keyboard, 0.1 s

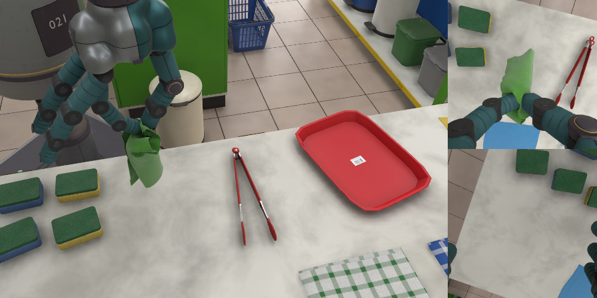R -493 521 301, 0 100 0, 79 0 62, 202, tips 0 -119 232, 37 116 235, 0 116 235, -37 116 235. L -147 507 557, 1 100 0, 90 -1 43, 0, tips 0 13 232, 37 -164 206, 0 -15 235, -37 -164 206. Camera 797, 0 72 69, 100 0 0

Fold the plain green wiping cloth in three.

R> a1 w1 L> a1 w1
